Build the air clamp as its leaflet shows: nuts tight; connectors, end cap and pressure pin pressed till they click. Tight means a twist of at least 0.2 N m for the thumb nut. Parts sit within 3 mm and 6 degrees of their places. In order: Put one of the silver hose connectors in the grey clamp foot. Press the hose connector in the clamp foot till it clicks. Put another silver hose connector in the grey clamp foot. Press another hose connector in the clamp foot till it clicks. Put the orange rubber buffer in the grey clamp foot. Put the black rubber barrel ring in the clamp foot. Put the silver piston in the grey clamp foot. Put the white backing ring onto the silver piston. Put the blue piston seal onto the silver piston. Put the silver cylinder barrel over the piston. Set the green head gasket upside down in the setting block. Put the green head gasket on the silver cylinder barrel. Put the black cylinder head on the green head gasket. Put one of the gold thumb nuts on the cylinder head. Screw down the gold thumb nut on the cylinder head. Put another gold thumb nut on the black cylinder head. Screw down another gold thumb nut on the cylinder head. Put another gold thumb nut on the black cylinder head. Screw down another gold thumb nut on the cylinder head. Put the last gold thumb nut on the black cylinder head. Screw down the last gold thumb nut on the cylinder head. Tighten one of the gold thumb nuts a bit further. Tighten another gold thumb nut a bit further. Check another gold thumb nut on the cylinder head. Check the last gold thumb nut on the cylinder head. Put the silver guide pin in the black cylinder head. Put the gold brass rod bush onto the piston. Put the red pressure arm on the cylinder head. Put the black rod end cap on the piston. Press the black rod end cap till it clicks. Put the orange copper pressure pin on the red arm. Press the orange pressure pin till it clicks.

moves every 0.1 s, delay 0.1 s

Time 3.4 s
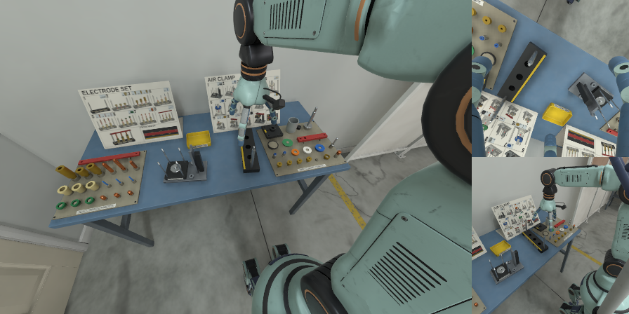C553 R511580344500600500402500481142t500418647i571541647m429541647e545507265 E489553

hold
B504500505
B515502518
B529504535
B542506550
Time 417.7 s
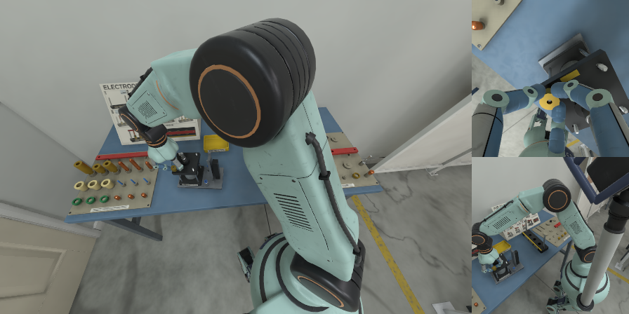C554 R439629329499600500592501540015t500485645i513503645m492517645e504523288 E476554

Rt502526484i465505480
Rt502525484i465504479
Rt503525484
Rt503525484
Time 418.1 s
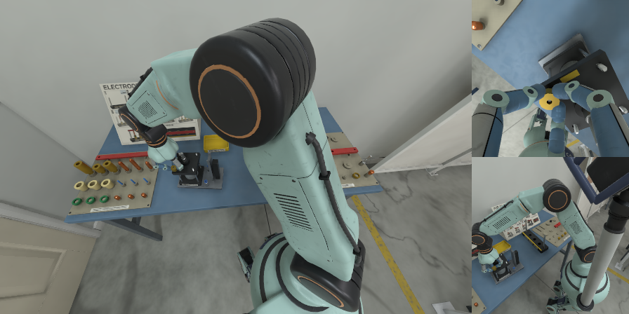C554 R439629329499600500592501540015t500485645i512505645m492517645e505523288 E476554

Rt503525484
R502499496t503525484
Rt503525484
Rt503526484
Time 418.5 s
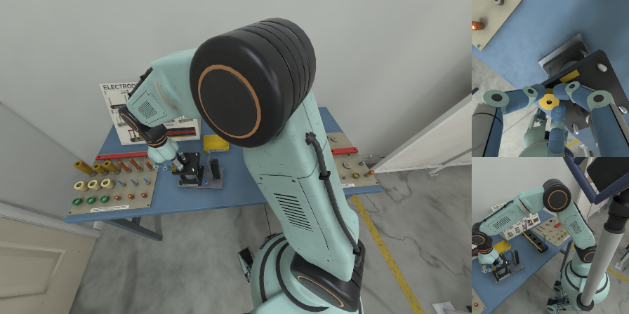C554 R439629329499600500592501540015t500485645i512505645m492517645e505523288 E476554

R502498496499490499500t503526484
R501498496499475499500t503526484
R501499496500462500500t503525484
R502499495500453500500t503525484i468498479
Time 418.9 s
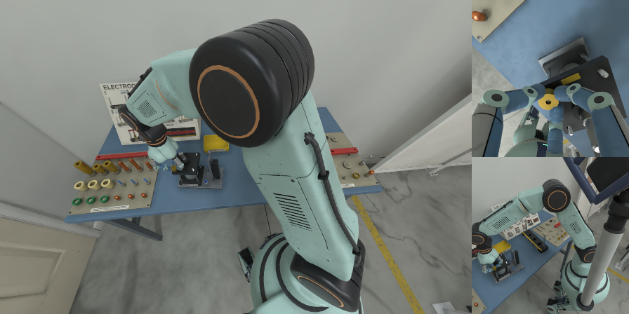C554 R439628329500600500583500556016t500485645i509509645m488515646e504524288 E476554

R502499495500453500500t503527483i491488493
R502499496500458500500t502527484i498478493m524470478
R503499503500470500500t500522487i504484499m526504488
R504498504499486500500i500489498
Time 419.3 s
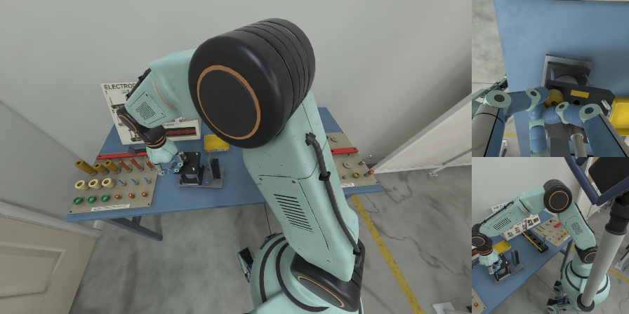C554 R439628328500600500527500596011t500490643i488501631m489485637e504523289 E476554

Rt500522487i497491496m528505487
Rt500495502i516502513m502518508
Rt500495502m503517508
R504500505t500497501i516504512m503514507
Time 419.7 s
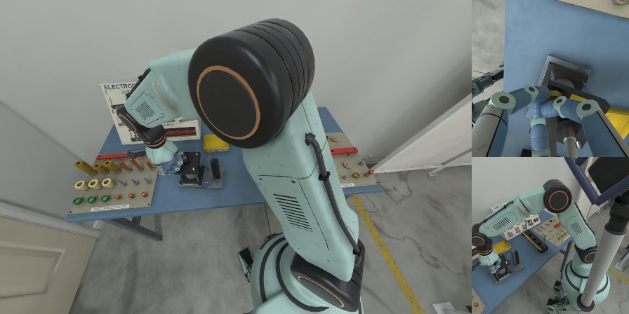C554 R439628327500600499521501598009t500489645i490501635m489487640e505523289 E476554

Rt500494499i526512509m494518503
Rt500487499i529515508m490517500
Rt500488499i533518509m490517499
Rt500494501i533518510m492514499
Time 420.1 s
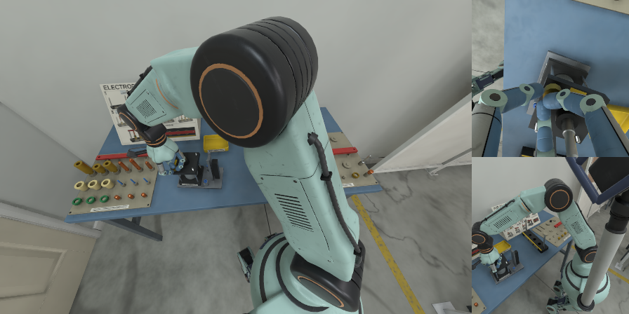C554 R439627328500600499521501598011t500479646i502501638m482504647e504523289 E476554

Rt500500501i532518510m498506500
Ri532519509m501501500
R498505502500513500500i532519509m502498501
R498506502500536499500i531518509
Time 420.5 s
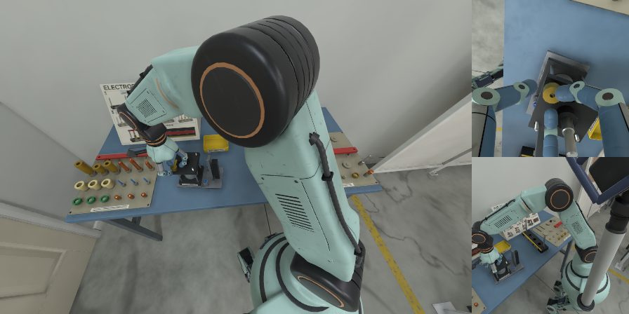C554 R439627328499600499521501598032t500474647i515508640m476515646e504523288 E476554

R499502501500551499500i500500502
R500499499500555500500i484491499m501499500
R501499499500554500500i482490498
R501500501500555500500i488493498
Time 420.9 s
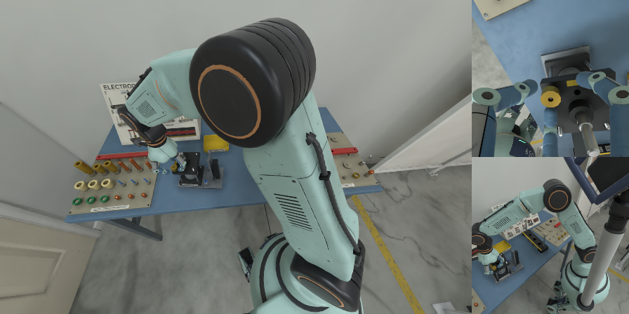C554 R440628328500600500577500564045t500474647i534520649m477513647e504523288 E476554

R500500501500541500500
R500500500500518500500
hold
hold
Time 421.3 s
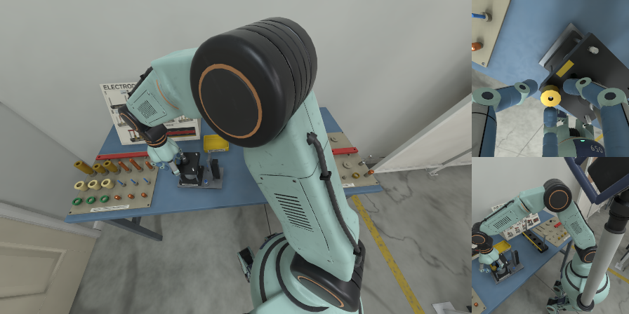C554 R440628328500600500599500511036t500474647i523513647m478513647e505523288 E476554

Rt500506500i494497500m505497500
hold
Rt500506500i494497500m505497500
Rt500506500i494497500m505497500
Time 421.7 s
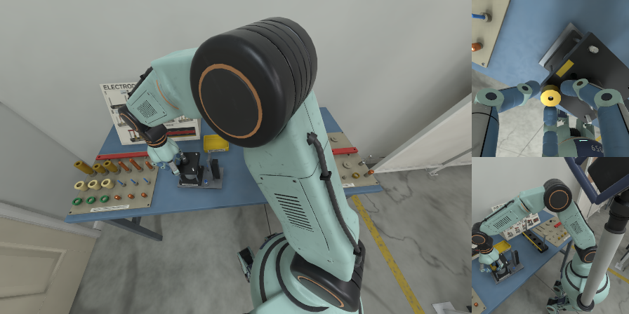C554 R440628328500600500599500512027t500478647i519511647m481511647e505523288 E476554

Rt500506500i494496499m505497500
Rt500502499i497498498m502499499
Rt500509495i487492492m512493493
Rt500517490i477487485m521488486
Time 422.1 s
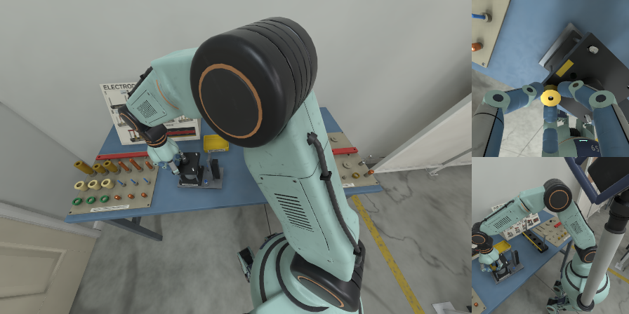C554 R440628328500600500599500512021t500482648i516509648m484509648e505523288 E476554

Rt500522488i472484481m526485482
Rt500518491i476487485m522487486
R500499500500497500500t500514493i480489488m518489489
R500500500500485500500
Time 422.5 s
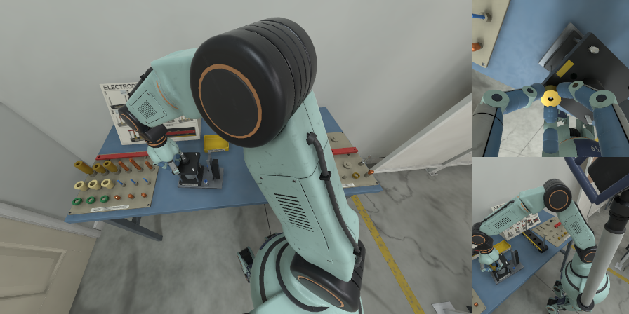C554 R440628328500600500599500513018t500483646i515509647m485509646e504523288 E476554

R499500500500471500500
R500500500500459500500
R500500500500450500500i483486489m521492489
R500500499500448500500t500516491i483482487m525494487
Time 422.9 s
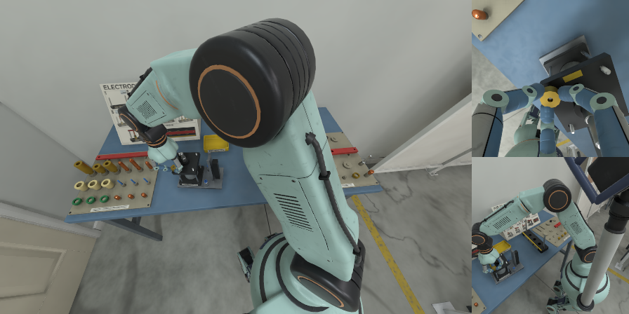C554 R439628328500600500581500558019t500483646i511513646m482504646e504523288 E476554

R500499500500450501500t500514493i487480490m523498490
R499500500500459501500t500516492i487475487m525501488
R499500501500471500500t500518491i486471485m528502487
R498500501500484500500t500520489i484468481m529504485
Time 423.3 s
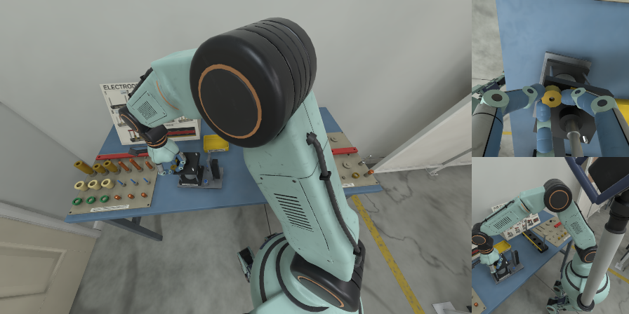C554 R440629328500600499528501596018t500484646i509517646m484499644e504523289 E476554

Ri485467481m529505486
Rt499520489i486466481m529506486
Rt499520489i487465481m530507486
Rt499514493i487474487m522502490
Rt500504498i496494498m506500498
Rt500499500i501501500m499500500
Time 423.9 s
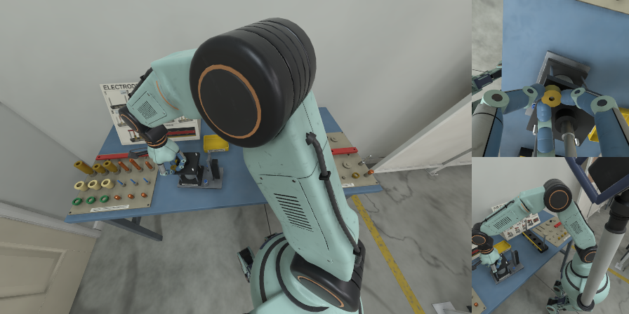C554 R440629328500600499520501598017t500484646i508517646m484499644e504523289 E476554

Rt500497500i503501500m498502500
Rt500495500i507501500m496504500
Rt500491500i512499501m495510501
Rt500494500i511497501m495512501
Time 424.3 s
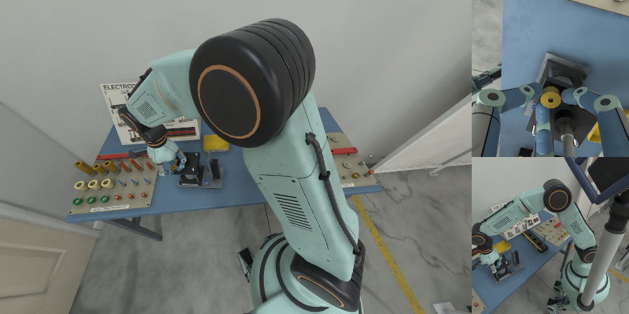C554 R439628328500600499520501598026t500479646i512518646m479501645e504523289 E476554

Ri507496500m498511501
R500500500500505500500i503497501m500505501
R500500500500525500500i501498500
R500500500500545500500i501499500m501500500
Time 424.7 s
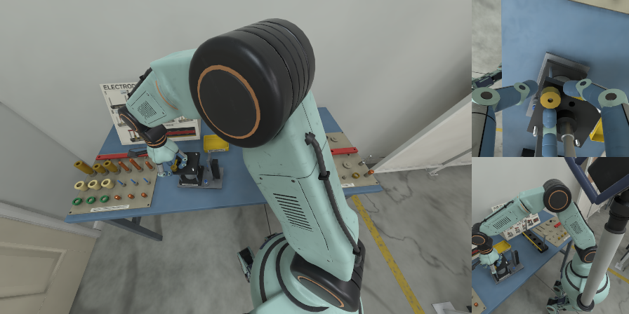C554 R439629328500600499536501593036t500475646i522514647m477513647e504523289 E476554

R500500500500554500500t500500501m501500500
R500500499500556500500
R501499499500555499500
R501499500500549499500
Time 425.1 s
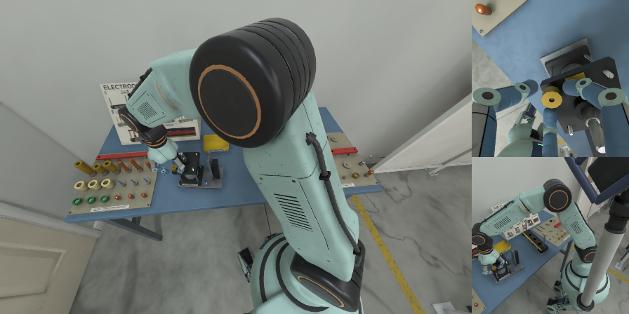C554 R439628328499600500589501546035t500474647i522513646m477513646e504523288 E476554

R500500500500529500500
hold
R500500500500501500500
hold
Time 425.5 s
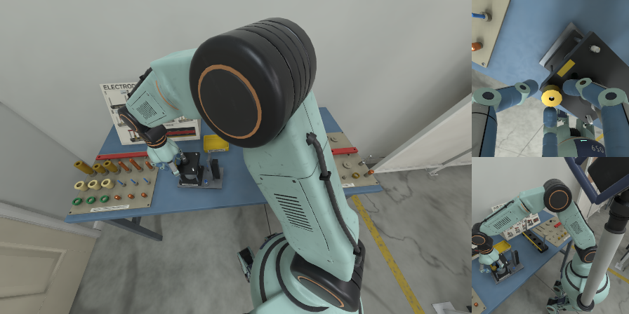C554 R440628328500600500599500512035t500475647i522513646m478513646e504523288 E476554

hold
hold
Rt500506500i496497500m504498500
hold
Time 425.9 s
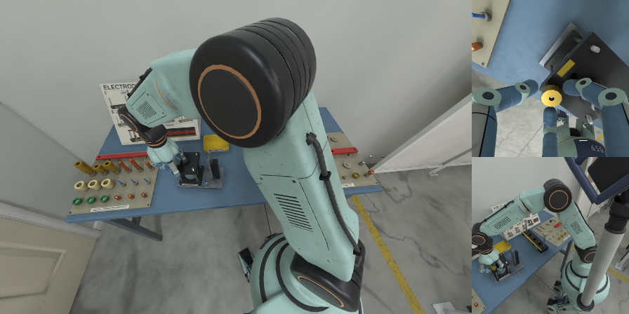C554 R440628328500600500599500512035t500475647i522513646m478512647e504523288 E476554

Rt500506500m504498500
Rt500506500i496498500m504498500
Rt500506500i496498500m504498500
Rt500501499i498499500m504498500
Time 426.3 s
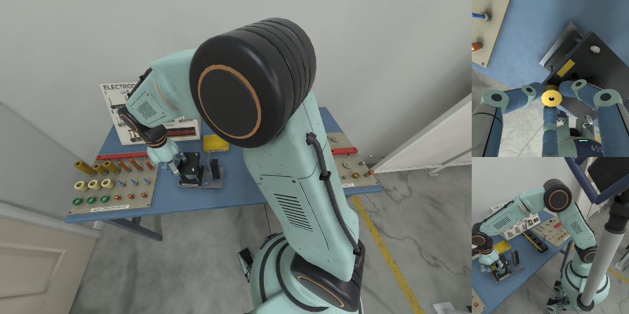C554 R439628328500600500599500512022t500483648i518510647m483510647e504523288 E476554

Rt500500499i501500500m502499500
Rt500510496i490494495m509495495
R500500500500494500500t500518492i480488489m518489489
R500500500500481500500t500519491i478488488m520489488
R500500500500467500500t500516492i481489489m518490490
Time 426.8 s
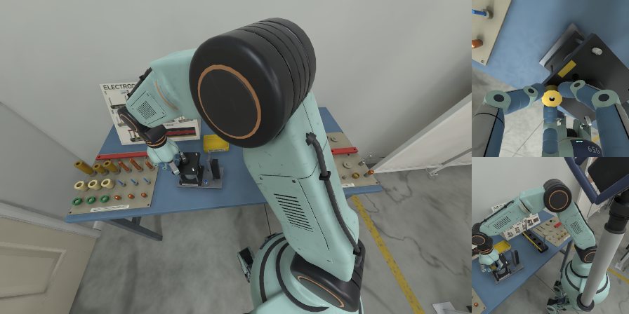C554 R439628328500600500598500520018t500485647i516510646m485508646e504523288 E476554

R500500499500456500500i483487489
R500499499500449500500t500518490i482483487m523492487
R500499500500447501500t500517491i485481488m522495488
R500499501500452501500i487478488m522499489
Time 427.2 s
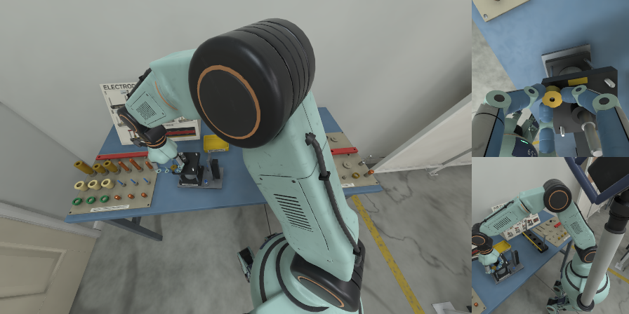C554 R439628328500600500564500577018t500485646i511516646m483502645e504523288 E476554

R500498501500462500500t500518490i486473486m526501487
R500498501500475500500t500520489i484473484m529502486
Rt500521489i484470483m529505486
R498498501500497500500i485468483m529507487
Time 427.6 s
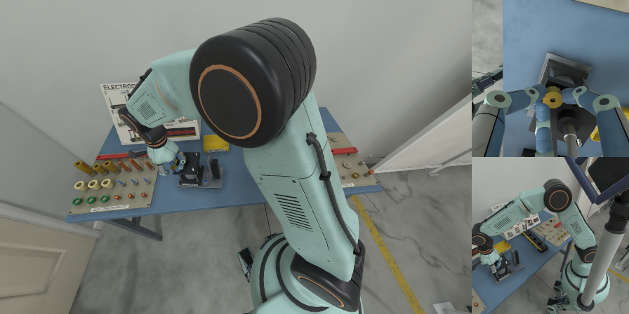C554 R440629328500600499521501598017t500486646i511517645m484497644e504523288 E476554

Rt499520488i486467482m529509487
hold
Rt500512494i490480491m517504493
Rt500501500i499498500m502500500
Rt500498500i501501500m498501500
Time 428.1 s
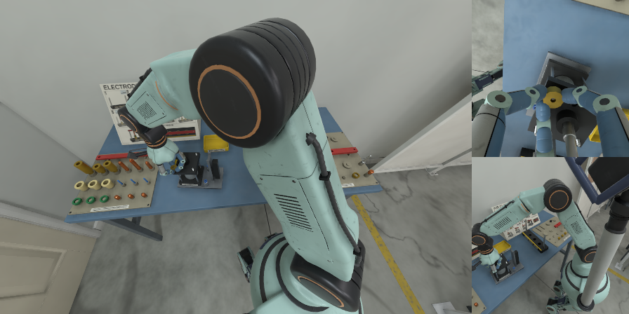C554 R440629328500600499520501598017t500487646i511517645m484498644e504523288 E476554

Rt500496500i504501500m497502500
Rt500490499i510502500m494507500
Rt500489500i512499501m493509501
Rt500493500i507496501m496514501
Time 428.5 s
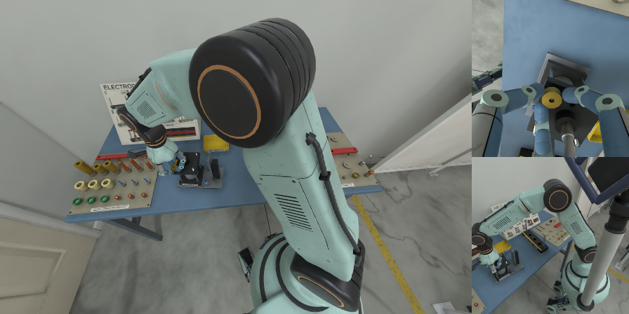C554 R439628328500600499520501598026t500481646i515518646m479499645e504523288 E476554

Rm500510501
R501500500500510500500i500497500m502506501
R501500500500532500500i500498500
R500500500500549500500
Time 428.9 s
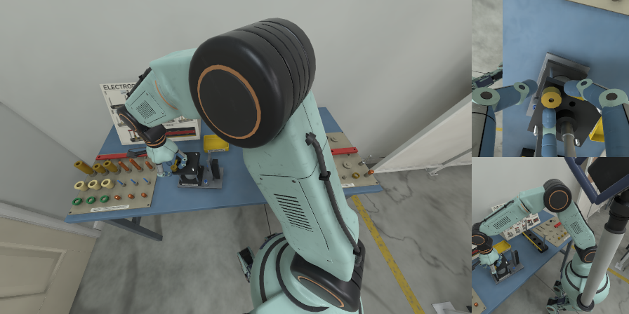C554 R439628328500600499525501597037t500474646i522515647m476512646e504523288 E476554

R500500500500555500500m501500500
R500500500500555500500i500499500
R500500501500555499500
R500500501500545499500
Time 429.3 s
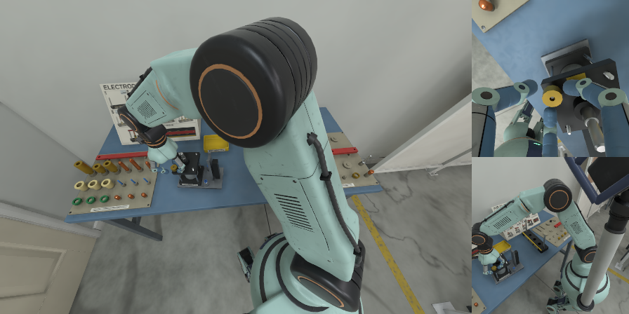C554 R439628328499600500586501551036t500474646i522513646m477513646e504523288 E476554

R500500500500523500500
hold
hold
Rt500504500i496498500m504498500
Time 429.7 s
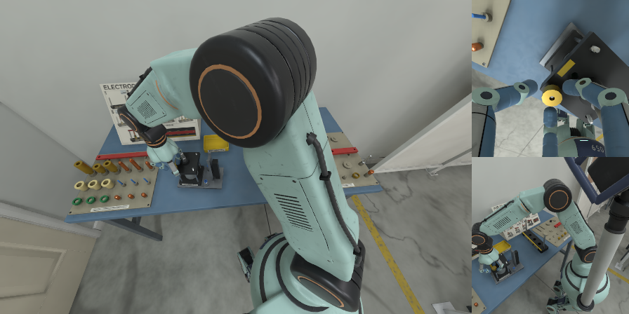C554 R439628328500600499599500512036t500474646i522513646m478513646e504523288 E476554

hold
Rt500504500i496498500m504498500
Rt500504500i496497500m504498500
Rt500504500i496497500m504498500
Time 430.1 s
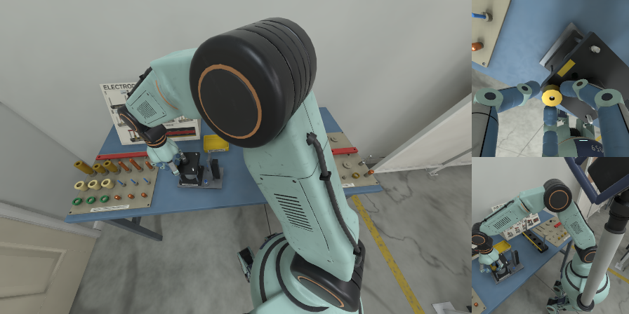C554 R439628328500600500599500512028t500478646i519511647m481511647e504523288 E476554

Rt500504500i500499500m504498500
Rt500504500i500500499m502499500
Rt500504500m500500499
Rt500504498i492496497m507496497
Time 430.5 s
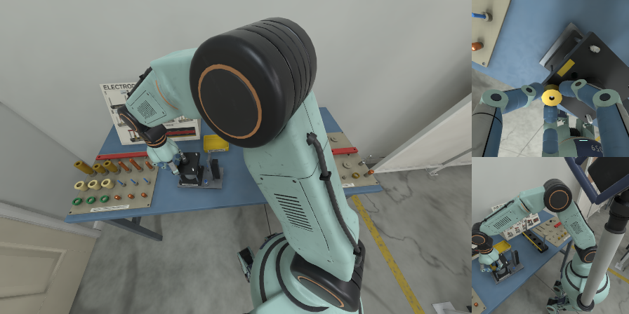C554 R439628328500600500599500512022t500483647i519511647m484510647e504523288 E476554

Rt500513493i479488489m520488489
Rt500522487i469482479m530482479
Rt500519489i473485482m527485482
Rt500517491i475487485m524489485
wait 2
R501499501500493500500
R502499501500485500500
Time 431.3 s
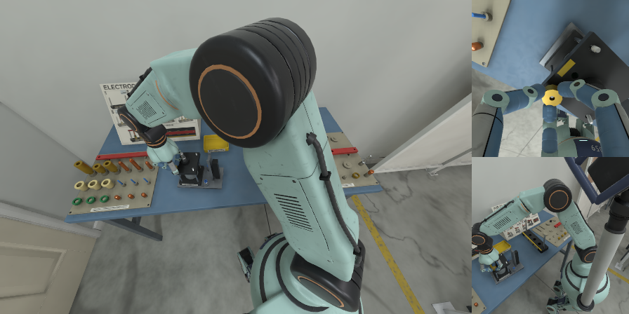C554 R439628328500600500599500514018t500485646i517509646m485507646e504523288 E476554

R502500501500477500500t500518490i474486483m526489483
R502500501500472500500t500521488i472483481m530489481
R502500501500480500500t500523486i471481478m533488477
Rt500525484i472479477m535488475
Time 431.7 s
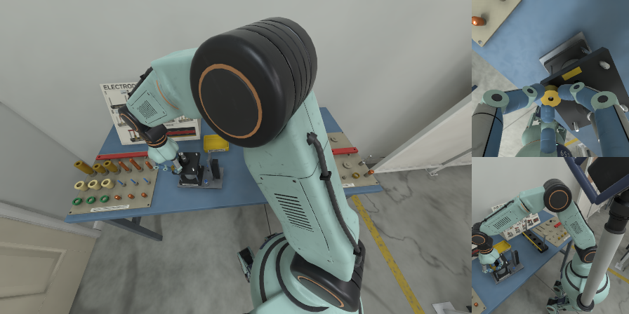C554 R440628328500600500589500546018t500484646i513511646m483505646e505523288 E476554

Ri473478477m536489475
Rm536490475
R502499500500498500500
R502499501500489500500i474477478
R502500501500478500500m537491475
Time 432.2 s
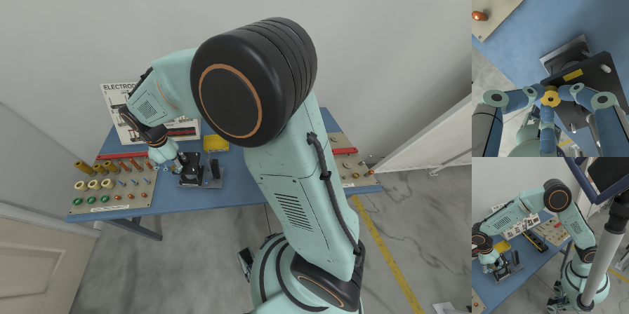C554 R440628328500600499587501549017t500484646i513511646m483505646e505523288 E476554

R502500501500473500500i475476478
R502500502500473500500
R502500502500482500500
Ri474476478m537492475
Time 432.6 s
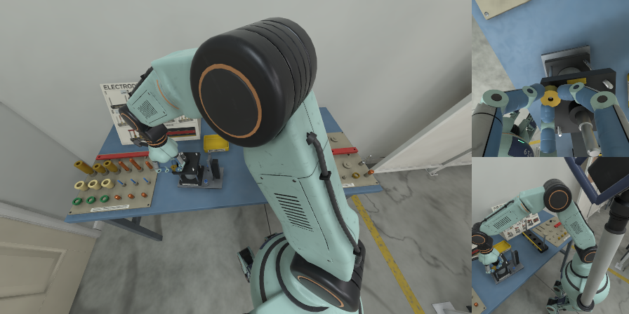C554 R440628328500600499565501576017t500484646i513510646m484505646e505523289 E476554

hold
hold
R501500502500488500500
R500501503501476500500t499525484i472479477m533487476
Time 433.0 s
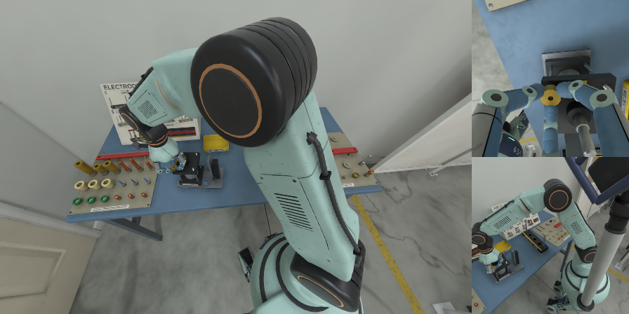C554 R440628328500600499561501579017t500483646i516508646m487509646e505523289 E476554

R499501503501472500500
R499500503500474500500i470482477m529484478
R499500503500484500500
R499500503500493500500m528483478
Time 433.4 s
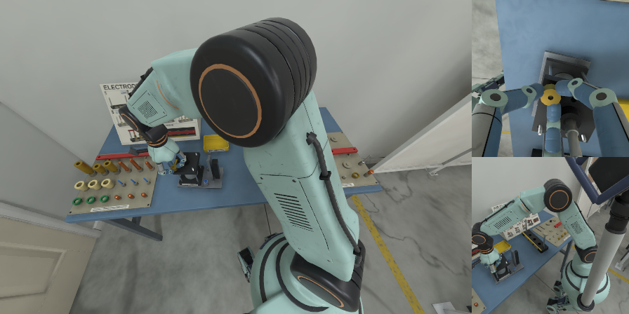C554 R440628329500600499528501596018t500483646i517505646m490511645e504523289 E476554

hold
Ri469483477m528482478
Rt500521489i476487484m522486485
R498501501t500507497i491495496m508495496
R498501499500504500500t500499500i501500500m500501500
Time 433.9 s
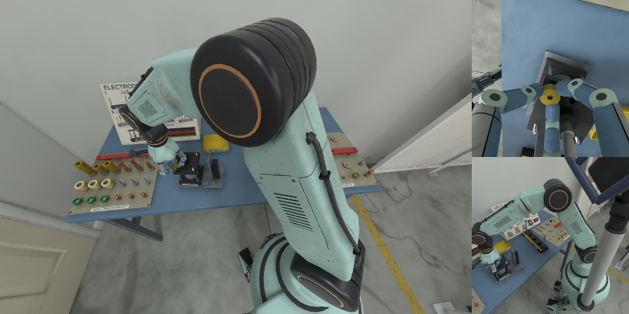C554 R440628329500600499522501597018t500482646i517506646m488510645e504523289 E476554

R498501499500523500500t500497500i503501500m498502500
R498501500500543500500t500495500i504502500m497502500
R499501500500552500500t500493500i506505500m492502500
R500500499500553500500t500496500i504505500m491501500
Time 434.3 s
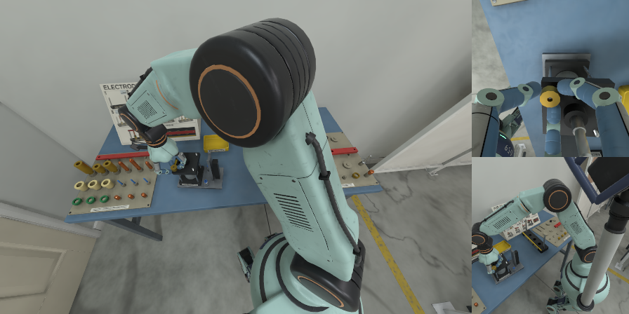C554 R439628328500600499562501579027t500478646i520508646m485514646e504523288 E476554

R500499499500554500500i502504500m493500500
R500499499500550500500i500502500m497499500
R500500500500531500500
R500500500500511500500
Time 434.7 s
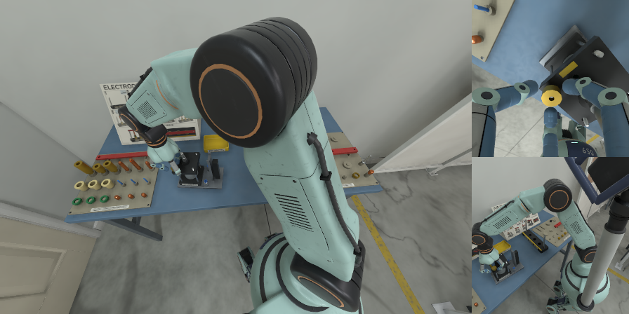C554 R440628328499600500599501514036t500475646i523512646m477513646e504523288 E476554

hold
hold
Rt500504500i496498500m504498500
hold
Ri496498500
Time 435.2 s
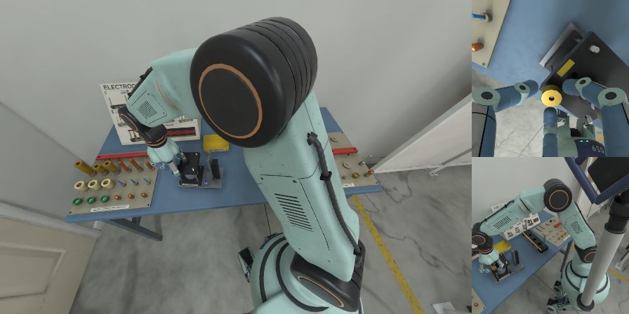C554 R440628328499600500599501512032t500477646i521512646m479512646e505523288 E476554

Rt500504500i496498500m504498500
Ri496498500
Rt500504500i498499500m504498500
Rt500504501i500501500m504498501
